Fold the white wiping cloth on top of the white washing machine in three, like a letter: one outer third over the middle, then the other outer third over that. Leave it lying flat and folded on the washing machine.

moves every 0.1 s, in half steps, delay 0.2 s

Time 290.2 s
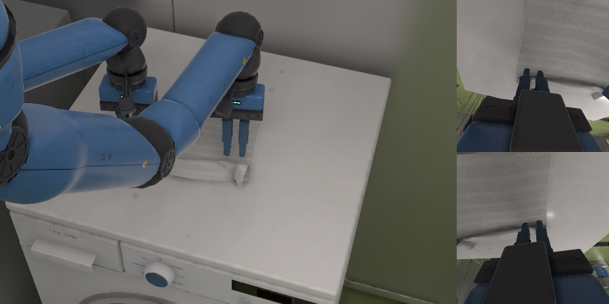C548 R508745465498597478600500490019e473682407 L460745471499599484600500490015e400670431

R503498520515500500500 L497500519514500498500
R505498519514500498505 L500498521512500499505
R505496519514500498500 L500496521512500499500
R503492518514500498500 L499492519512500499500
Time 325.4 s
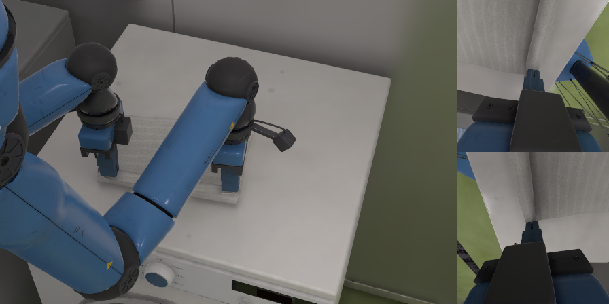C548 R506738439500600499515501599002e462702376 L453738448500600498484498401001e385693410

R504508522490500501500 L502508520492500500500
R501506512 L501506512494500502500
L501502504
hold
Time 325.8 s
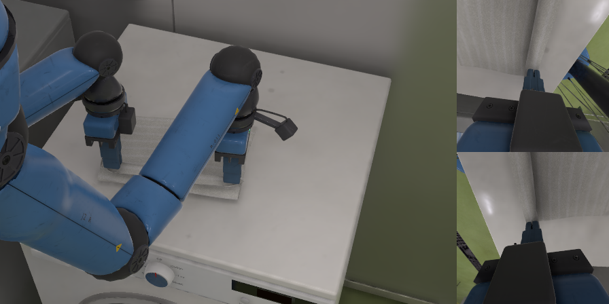C548 R507739444499600493515507599002e465699383 L454740453499600493485492401001e388690414

R499498498
hold
hold
hold
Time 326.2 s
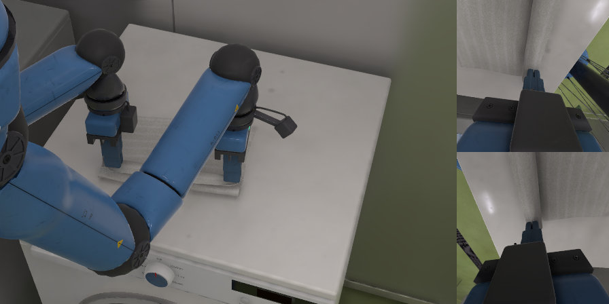C548 R506739445499600493515507599002e465699383 L454740453498600492485491402001e388689415

R501500504498500501500 L501500504498500501500
R502500508496500501500 L502500508496500501500
R501502512494500502500 L501500510494500500500
R501502512494500500500 L501502512494500500500
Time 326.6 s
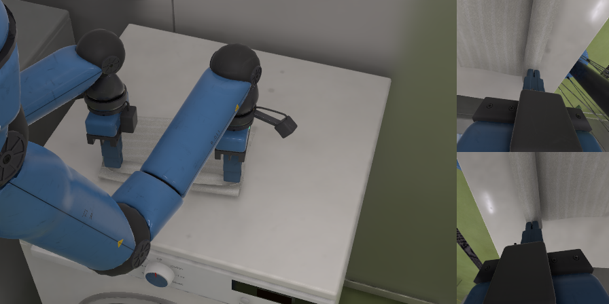C548 R507739445499600492515508599002e466698384 L454740454498600491485491402001e389689415

R502504514494500500500 L500504515494500502500
R502504516492500500500 L500504515494500502500
R502504516492500502500 L502504516492500500500
R503504518492500502500 L503504518492500500500
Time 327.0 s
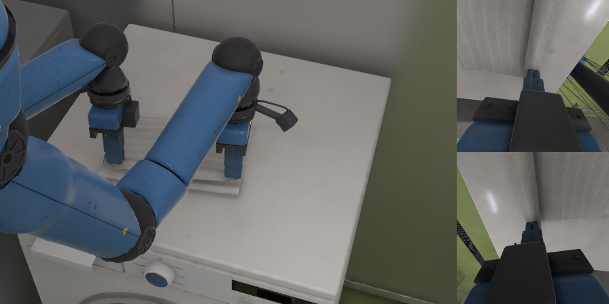C548 R507740448498599487515513598002e467696388 L455741456498599487485486402001e390686419

R503506518490500501500 L503506518492500502500
R502508516490500501500 L502506516492500502500
R502508514490500501500 L502506514494500500500
R499508513492500500500 L501508512494500500500
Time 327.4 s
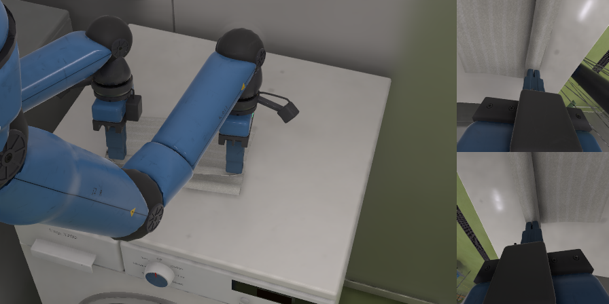C548 R508741452497598480515520597002e470692394 L455742460497598480485480403001e393682423

R499506511492500502500 L501508510
R500506508492500502500 L501506510496500501500
R502506506494500502500 L502506508
R501508504494500500500 L502506506498500501500
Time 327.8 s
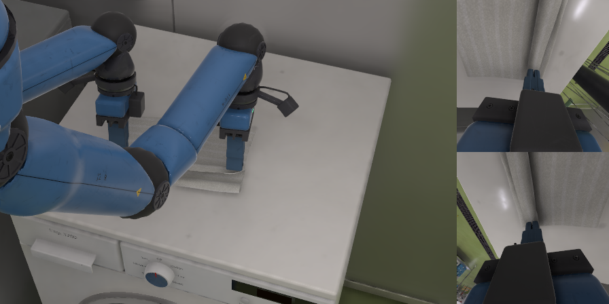C548 R508743455496596473515527595002e472688400 L456744463496597476485476404001e395678427

R501504504
hold
hold
hold
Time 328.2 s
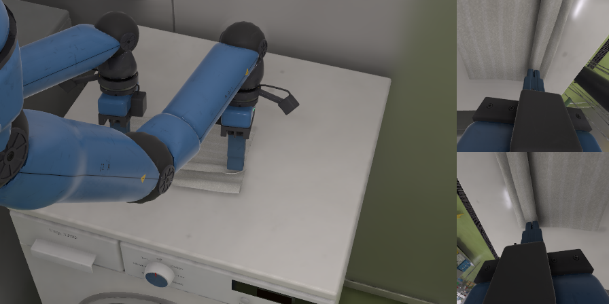C548 R508745456495595469515531594002e473685403 L456745464496597474485474405001e397675430

R499500498500500500514 L500500500500500500514
R500500500500500500512 L500500500500500500513
hold
R500498500
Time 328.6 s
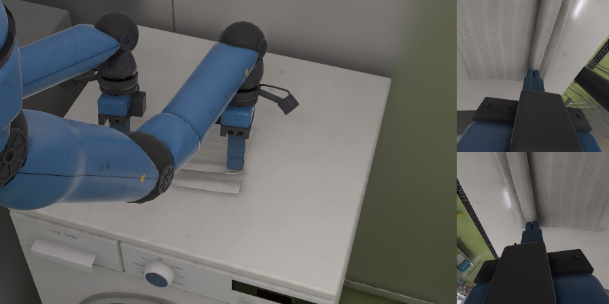C548 R508745456496595469515531594002e473685403 L456745464496597474485474405001e397675430

hold
hold
R500500500502500501508 L500500500500500500508
R501504504508500500500 L501504504508500498500
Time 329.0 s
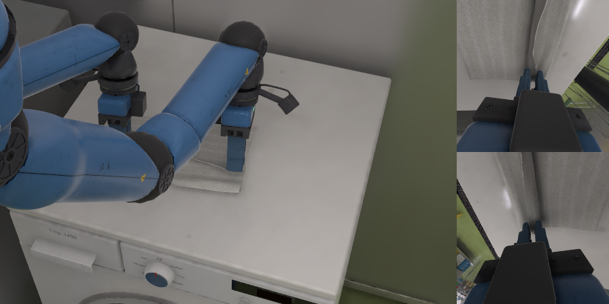C548 R508745456496595469515531594014e473685403 L456745464496597474485474405014e397675430

R502508508514500498516 L500506508516500498516
R501508512518500497500 L501508510520500497500
R502506514522500496524 L502506514522500496508
R502506514524500495500 L502506514522500498500
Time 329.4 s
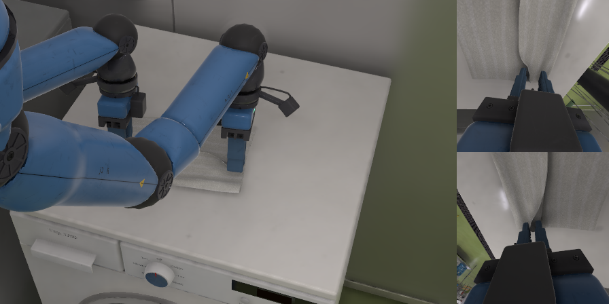C548 R508746457496597477515524596019e472688400 L456746466497598482485481403030e395679426

R503506518524500495507 L504506515522500498507
R504504522522500496500 L505504519522500496500
R504504522522500498500 L502504522522500496500
R503502520520500498500 L502500522522500496500
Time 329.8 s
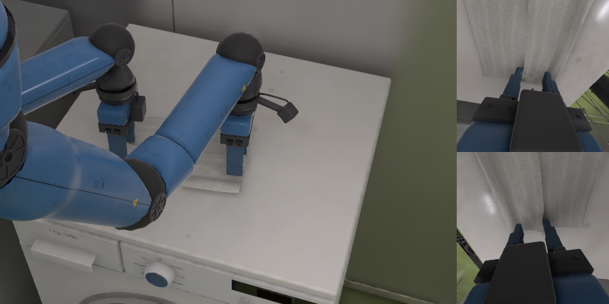C548 R509747461499600494515506599045e470692395 L457748469499600498484498401045e393683422

R501500518518500497500 L503500518520500497500
R503496520515500496500 L505498517514500498500
R503498520512500499500 L503500518510500499500
R502498520510500499500 L503500520
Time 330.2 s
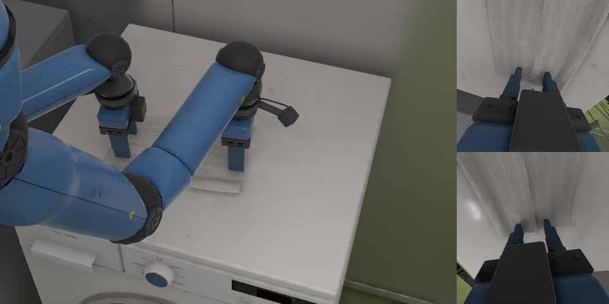C548 R510748465501600507515493599045e469694392 L457748473502599512485512402045e391685420

R502498520512500497500 L502502520
R502500520508500498500 L502500522
R503500520 L502500520
R503498518 L502500520
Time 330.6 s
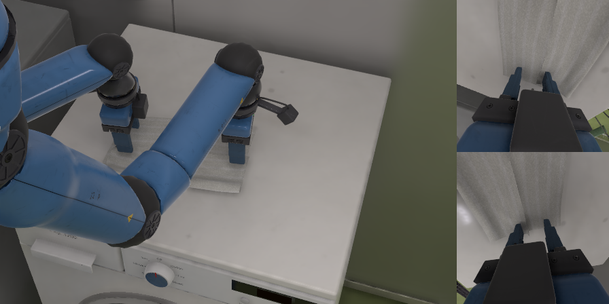C548 R510747469503599516515484598045e468694391 L458748478502599517485517403045e392684421

R503498518 L504500522
R503498518 L503498520
R503498518 L503496518
R502492516 L500490515
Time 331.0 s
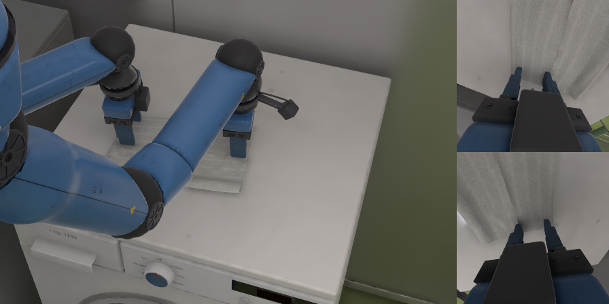C548 R511747474503599517515483597045e470692394 L459748482502599517485517403045e394681424

R502486514 L499486513
R503486510 L501484510
R502486508 L502484508
hold
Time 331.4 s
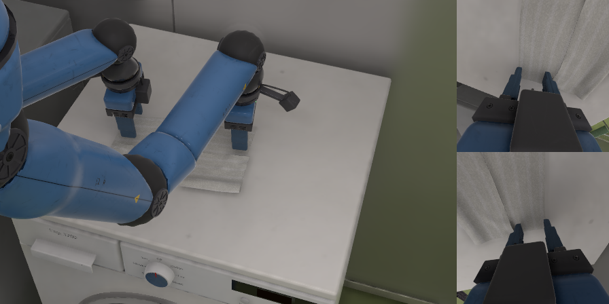C548 R512746478503599517515483597045e471690398 L459746486502599517485517403045e395678427

R500496500
hold
hold
hold
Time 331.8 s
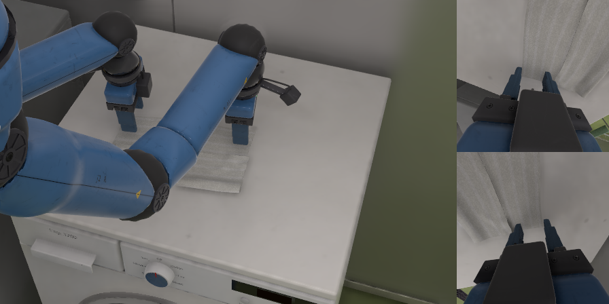C548 R512744478503599517515483597045e471689399 L459745487502599517485517403045e396677428

L500498500
R500498500e500514500 Le498518499
Re500526500 Le497532497
R500498500e502532501 Le497538497
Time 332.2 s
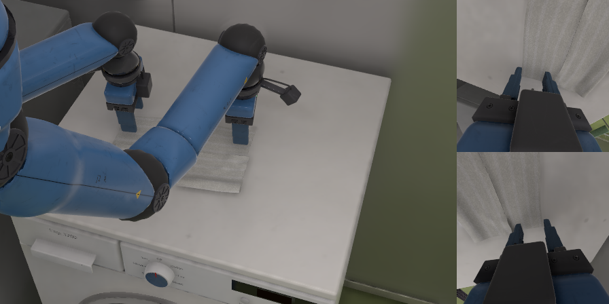C548 R512744478503599517515483597045e471690399 L459744487502599517485517403045e396678428

Re502528501 Le498532499
R500500500e502526501 Le499530498
R500500500e502520501 Le500524500
Re501512502 L499500498
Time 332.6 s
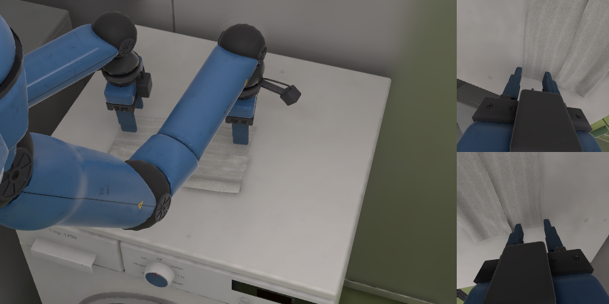C548 R512744478503599517515483597045e472695399 L459745487502599517485517403045e395684427

hold
hold
hold
hold
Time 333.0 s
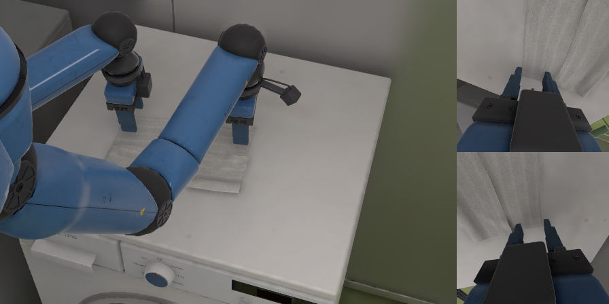C548 R512744478503599517515483597045e472698399 L459745487502599517485517403045e395688427

R501502502498500501495 L499502504498500501495
R501502504494500502500 L498502507494500500500
R502504506492500502500 L496504507492500500500
R504508507490500501495 L496506509490500501495
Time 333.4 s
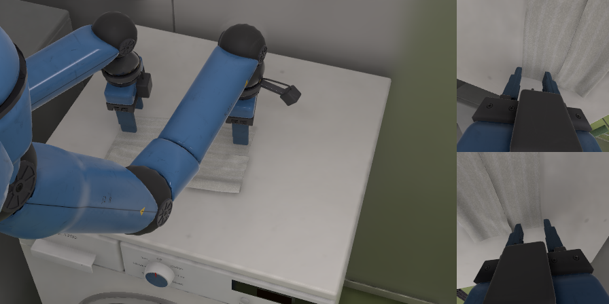C548 R512744478503599516515484597045e472698400 L459745487502599516485516403045e395687428

R504506507488500501500 L497506511488500501500
R502504508488500501495 L497504511488500503495
R502504508490500501500 L498504509490500503500
R504504505490500503495 L498504507490500501495
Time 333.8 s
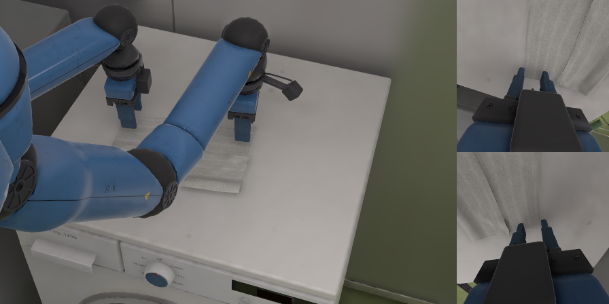C548 R513746480501600509515491598035e474694405 L458746489501600508485508402035e397682432

R503504503492500502500 L496504507492500500500
R503502503494500500495 L498502507494500502495
R501506502 L499508502
R498512501 L500512500
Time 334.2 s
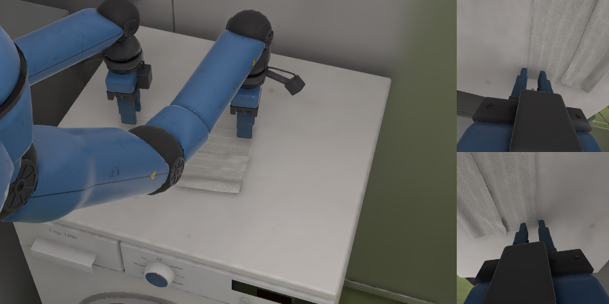C548 R514747481500600501515499599020e476687411 L458747491500600500485500401020e400673438

R499514498 L499514498
R499512498 L499510498
R499508498 L499508498
R500504500 L500504500
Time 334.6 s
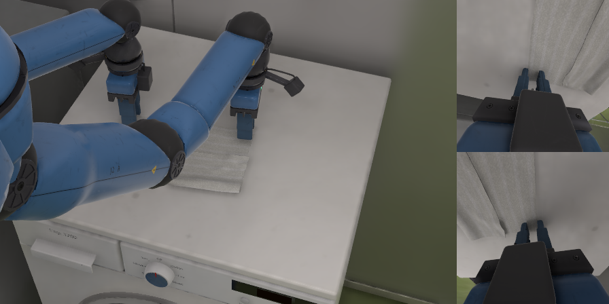C548 R514749482500600500515500599020e476687411 L458750492499600500485499401020e401671439

hold
R500502500
hold
hold
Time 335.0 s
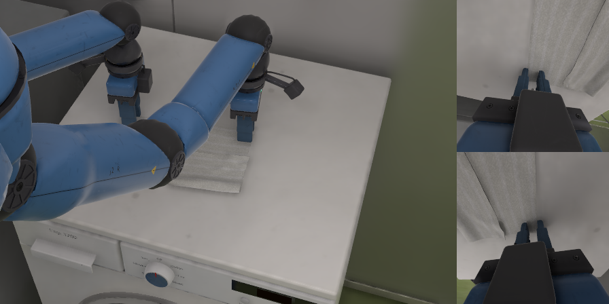C548 R514750482500600500515500599020e476687411 L458750492500600500485500401020e401671439

L500504500
R500504500500500500495 L500506500500500500495
L499506498
R499504498
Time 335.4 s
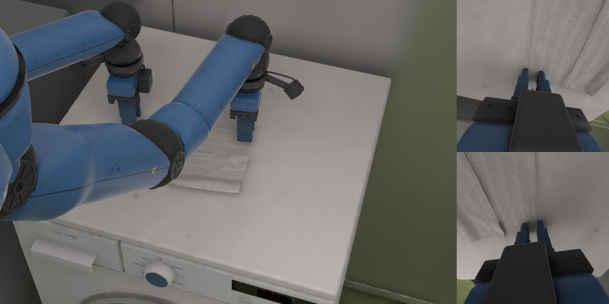C548 R514750482500600500515500599020e476687411 L458750492500600500484500401020e401670440

L499506496500500500495
R499504496
L498504494498500501497
R501504496 L498504494
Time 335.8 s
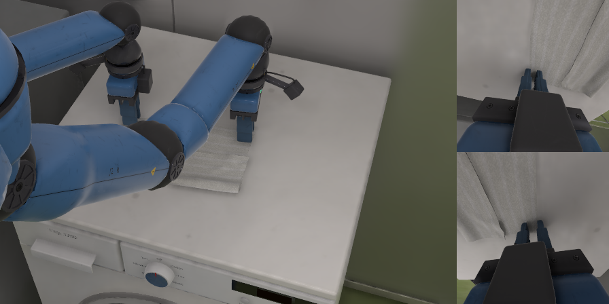C548 R514750481501600500515500599020e476688410 L458750491500600500485500401011e401672439

R501504496 L498504494500500500497
R499504496500500500495 L498504494
R498504494 L496504495
R498504494498500501497
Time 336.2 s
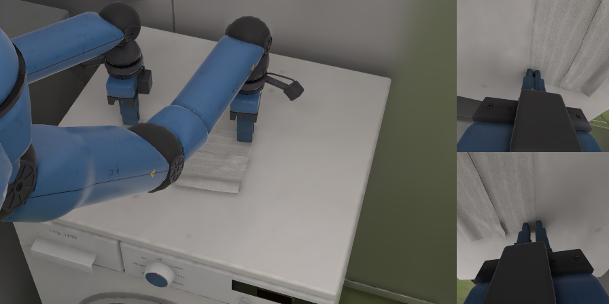C548 R513750481500600500515500599015e476688410 L458750491500600500484500401004e400673438

hold
R499506498500500500497 L499506498
hold
hold
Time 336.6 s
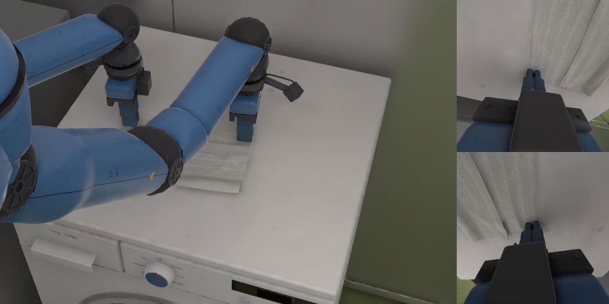C548 R513750480500600500515500599005e476689409 L458750490500600500484500401004e400675437

hold
R500496500
R499490498499500502527
R502486499
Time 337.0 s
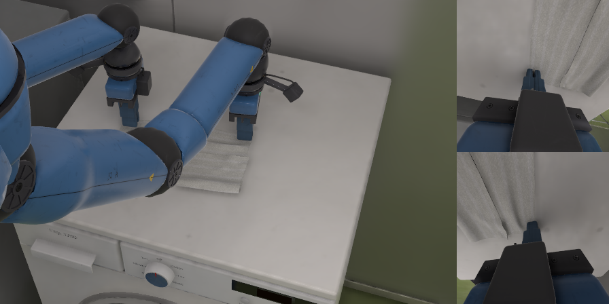C548 R513750480501600500515500599000e476689409 L458750490500600500484500401004e400675437

R502486499
R500490500
R500494500
hold
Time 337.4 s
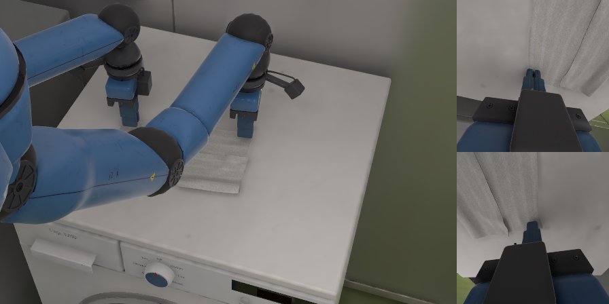C548 R513747480500600500515500599003e476689409 L458750490500600500484500401004e400675437

hold
hold
hold
hold
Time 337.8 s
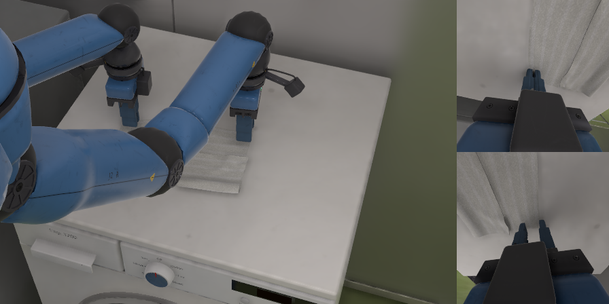C548 R513747480500600500515500599027e476689409 L458750490500600500484500401004e400675437

R497504503
R493508506
R493510504
R496512501
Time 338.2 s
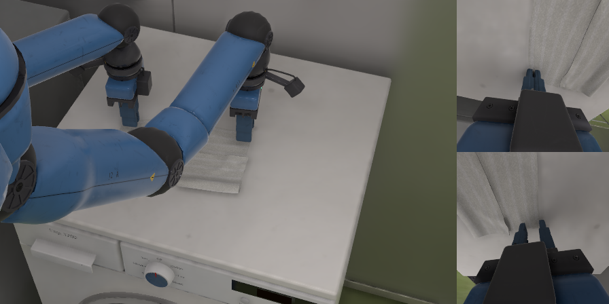C548 R513748480500600500515500599027e476689409 L458750490500600500484500401004e400675437

R498512501
R501510502
R501506502
R500504500
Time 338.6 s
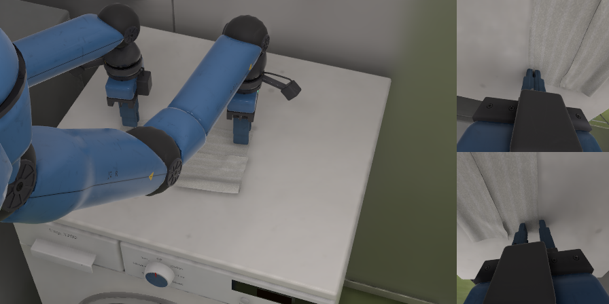C548 R512750480500600500515500599027e475689410 L458750490500600500484500401004e400675437

hold
R500504500500500500495
hold
R501504498
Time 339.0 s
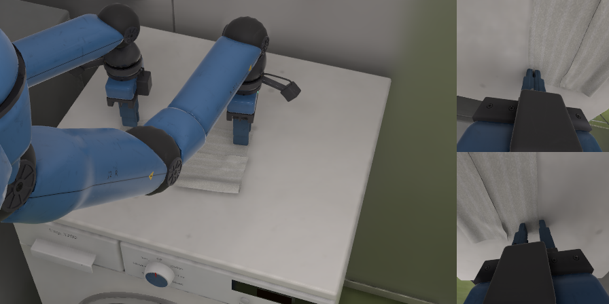C548 R512750480500600500515500599027e475689410 L458750490500600500484500401004e400675437

R501504496
R500504494
R498504494500500500495
hold
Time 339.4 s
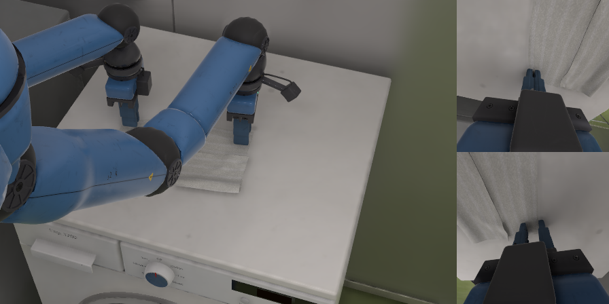C548 R512750480500600500515500599022e475689409 L458750490500600500484500401004e400675437

R499504498500500500495
R501504498
R501506496498500501496
hold
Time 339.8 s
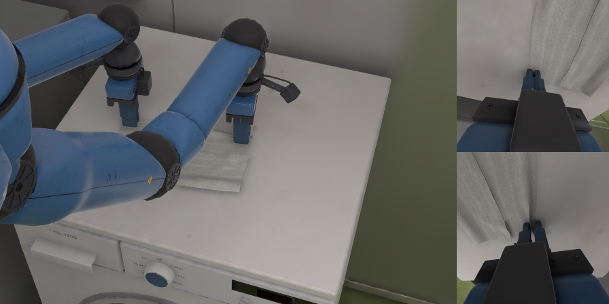C548 R512750479500600500515500599012e475690408 L458750490500600500484500401004e400675437

R501506496500500500497
hold
R501506496
R501506496
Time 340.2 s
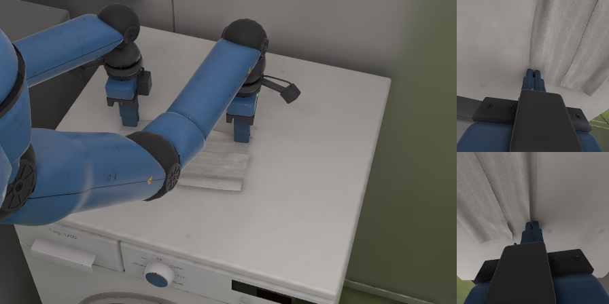C548 R512750479500600500515500599002e475691408 L458750490500600500484500401004e400675437

hold
hold
hold
R499504496 L498502499
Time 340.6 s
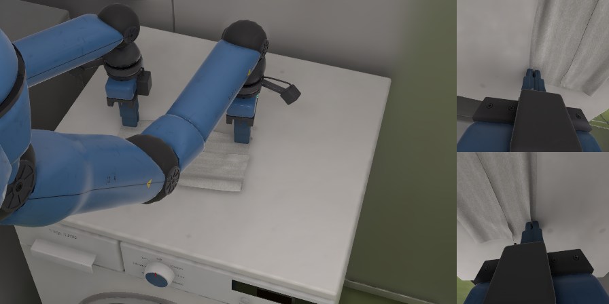C548 R512750479500600501515499599002e475691407 L458750490500600500484500401004e400675437

R499500496 L499498498
R501496498 L499496498
R501492498 L499492498
R499490496 L497488497502500499500
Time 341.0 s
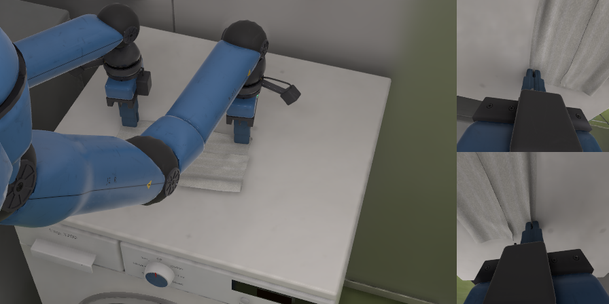C548 R512750478500600500515500599002e475691407 L458750490500600500484500401004e400676437

R497488497502500499500 L496486495
R499486496504500499500 L498486494502500499500
R500486494504500499500 L498484494504500499500
R498486492506500500500 L497484490506500500500
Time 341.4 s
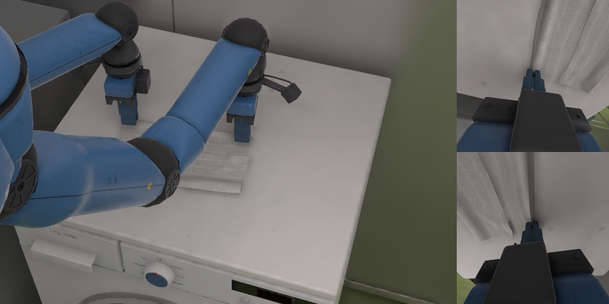C548 R512748478500600501515499599002e474692406 L457748489500600501484501401004e398678435

R497484490508500500500 L498482486508500500500
R497484488510500497500 L497480480510500499500
R496484485512500497500 L496480478512500499500
R497486482514500498500 L495482476514500498500
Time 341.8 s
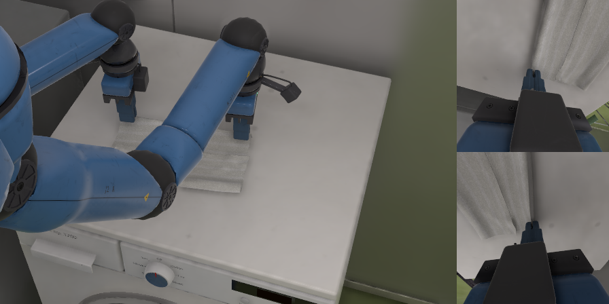C548 R511745476501600506515494599002e473695403 L457744487501600505485505401004e396684432

R499488482514500498500 L494484473514500498500
R498490480516500498500 L493488469516500498500
R496492478518500497500 L493492469518500497500
R494496479516500498500 L496496470516500498500
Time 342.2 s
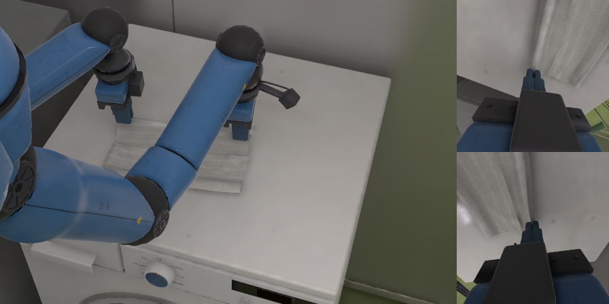C548 R511742473503599516515484598002e471701396 L456740482502599515485516402004e392692424

R497500480516500498500 L497500474516500498500
R497502482516500498500 L498504478516500498500
R498502484514500498500 L498506478514500498500
R498502486514500498500 L497504480514500498500
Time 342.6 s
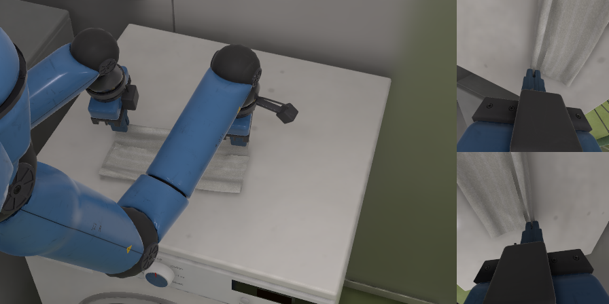C548 R510741468505596528515471595002e467707386 L455739475505596528485528405004e387700415

R499504488514500498500 L497504482512500499500
R499504490510500499500 L496508485510500499500
R499504490508500498500 L496510485510500499500
R500506492508500498500 L497510488510500497500
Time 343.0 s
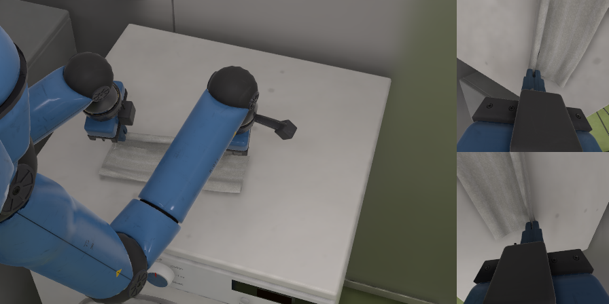C548 R510741465506592539514461591002e463711379 L455740471506592538486538409004e384704409

R498506494508500500500 L497510490506500498500
R498506494508500500500 L499508490506500500500
R498506494506500498500 L500506492
L498504494502500499500
